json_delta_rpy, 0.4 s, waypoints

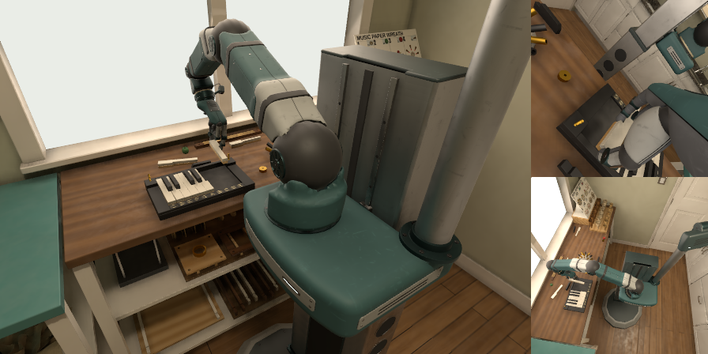R 9 -538 117, 12 -1 -99, -8 100 -2, 31, tips 16 14 124, 15 77 125, 6 45 63. Base. Camera 346 351 574, -43 -73 -54, -86 51 0

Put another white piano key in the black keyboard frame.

{"arm": {"position": {"x": -0.6, "y": 0.1, "z": 0.1}, "rotation": {"roll": 0.0, "pitch": -0.1, "yaw": 0.0}, "grip": 0.17, "thumb": {"thumb_x": 1.1, "thumb_y": 12.8, "thumb_z": -1.8}, "index": {"index_x": 1.1, "index_y": -12.8, "index_z": -1.8}, "middle": {"middle_x": 0.0, "middle_y": 0.0, "middle_z": -0.1}}, "base": {"forward": 23.2, "left": 0.0, "turn_left": 0.0}}
